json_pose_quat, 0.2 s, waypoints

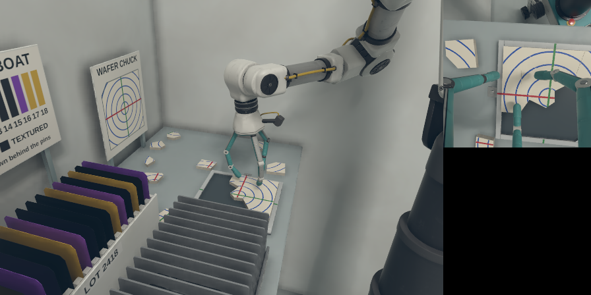R 188 -419 847, -14 1 -99, 83 54 -11, 69, tips 0 -41 199, 35 20 199, -36 21 199. Base. Camera 458 304 1337, -21 -86 -47, -97 23 1
{"arm": {"position": [0.188, -0.419, 0.847], "rotation": [0.066, -0.476, -0.876, 0.029], "gripper": 0.069, "thumb": [0.000, -0.041, 0.199], "index": [0.035, 0.020, 0.199], "middle": [-0.036, 0.021, 0.199]}, "base": [0.000, 0.000, 0.000]}

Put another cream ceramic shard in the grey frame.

{"arm": {"position": [0.167, -0.434, 0.846], "rotation": [0.047, -0.689, -0.722, 0.040], "gripper": 0.070, "index": [0.036, 0.021, 0.199], "middle": [-0.037, 0.021, 0.199]}}
